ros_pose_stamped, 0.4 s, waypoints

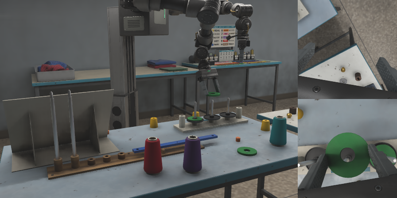R 451 -118 189, 36 -28 -89, -63 -78 0, 71. L 573 263 327, 0 0 -100, 0 100 0, 110. Camera 649 -1589 485, -34 91 -22, 94 35 -2
right_pose: {position: {x: 0.4510, y: -0.1179, z: 0.1889}, orientation: {x: 0.917, y: -0.324, z: 0.221, w: 0.077}}
right_gripper: {position: 0.0712}
left_pose: {position: {x: 0.5727, y: 0.2633, z: 0.3272}, orientation: {x: 0.000, y: -1.000, z: 0.000, w: 0.001}}
left_gripper: {position: 0.1100}

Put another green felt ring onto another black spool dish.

right_pose: {position: {x: 0.4446, y: -0.1004, z: 0.1658}, orientation: {x: 0.917, y: -0.324, z: 0.221, w: 0.076}}
right_gripper: {position: 0.0677}
left_pose: {position: {x: 0.5729, y: 0.2629, z: 0.3278}, orientation: {x: 0.001, y: -1.000, z: 0.000, w: 0.000}}
